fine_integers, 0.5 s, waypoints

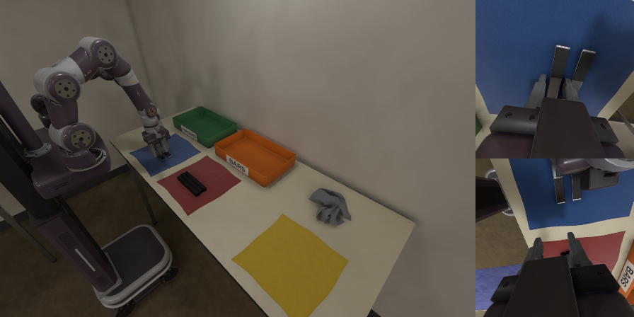R 348 -127 112, 0 0 -100, 100 1 0, 50. L 415 -3 17, 0 0 -100, -100 0 0, 35. Base. Camera 28 -1043 760, 53 58 -62, 72 -69 -3
34772,-12708,11187,22096,22318,7,5030,41499,-289,1682,-22179,22219,70,3536,0,0,0

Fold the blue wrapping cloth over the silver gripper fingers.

34773,-12698,11187,22094,22316,2,5030,41503,-273,2892,-22179,22218,67,2518,5,19,0
